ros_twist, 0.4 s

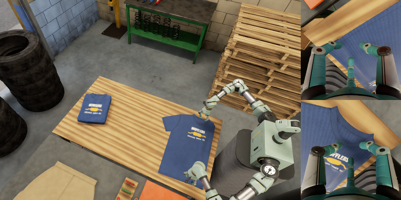R 456 -299 99, 0 0 -100, -100 0 0, 50, tips 0 -33 147, 29 17 147, -29 17 147. L 454 307 99, 0 0 -100, 100 0 0, 50, tips 0 33 147, 29 -16 147, -29 -17 146. Base. Camera 681 802 1604, 18 -58 -80, -94 -34 4

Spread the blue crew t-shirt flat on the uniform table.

right_twist: {linear: {x: 0.171, y: -0.001, z: -0.023}, angular: {x: 0.00, y: 0.02, z: 0.00}}
right_gripper: {position: 0.050}
right_thumb: {thumb_x: 0.000, thumb_y: 0.000, thumb_z: 0.000}
right_index: {index_x: 0.000, index_y: 0.000, index_z: 0.000}
right_middle: {middle_x: 0.000, middle_y: 0.000, middle_z: 0.000}
left_twist: {linear: {x: 0.172, y: 0.001, z: -0.024}, angular: {x: 0.02, y: 0.02, z: 0.00}}
left_gripper: {position: 0.050}
left_thumb: {thumb_x: 0.000, thumb_y: 0.000, thumb_z: 0.000}
left_index: {index_x: 0.000, index_y: 0.000, index_z: 0.000}
left_middle: {middle_x: 0.000, middle_y: 0.000, middle_z: 0.000}
cmd_vel: {linear: {x: 0.000, y: 0.000}, angular: {z: 0.000}}
